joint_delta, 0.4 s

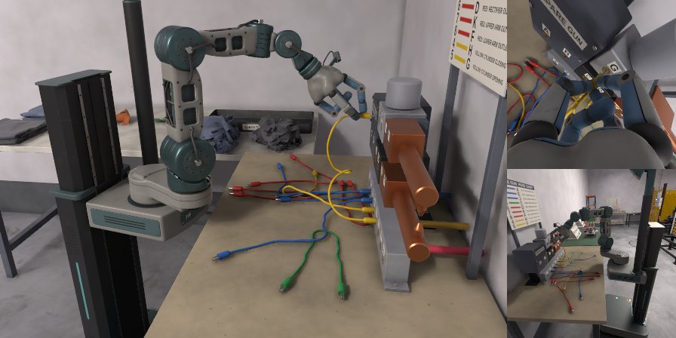R joints 21 -74 -7 107 30 38 97, 586 201 284, 66 22 -72, 31 -95 0, 0, tips 0 -11 157, 25 0 157, 0 7 155, 23 0 98. Torso joints 556. Base. Camera 758 -962 601, -35 86 -38, 93 36 -2

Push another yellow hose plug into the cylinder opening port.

R506504506504486490503500t500516491i497500499m500484490r500500501 B500500500
